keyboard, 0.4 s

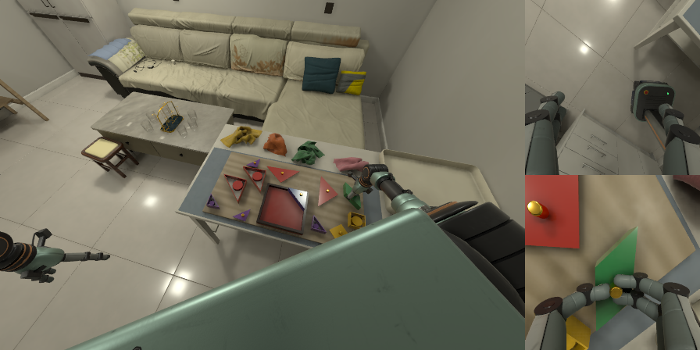R 471 810 427, 7 99 9, 79 -11 60, 1, tips 0 -10 127, 12 10 129, -12 7 129. L -572 607 71, 0 100 0, 94 0 34, 126, tips 0 75 145, 12 -74 147, -12 -74 147. Base. Head -20 56. Camera 1635, 0 83 56, 100 0 0

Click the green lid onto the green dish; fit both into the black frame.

R> a7 r42 w2 q1 x1 L> d1 w2
